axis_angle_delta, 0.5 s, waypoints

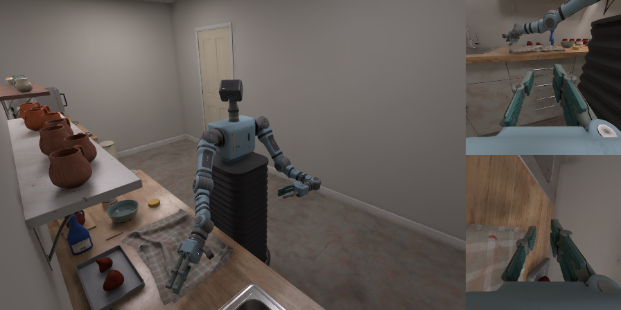R 518 -723 968, 41 -83 -38, 13 -36 93, 26. L 390 17 939, -26 -96 0, -96 26 0, 36. Camera 1102 -954 1678, -70 60 -39, 67 74 -4

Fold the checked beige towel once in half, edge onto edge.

right position: 0.0 -0.4 8.5; rotation: -0.63 -0.77 -0.12 0.1
left position: 0.0 0.0 7.1
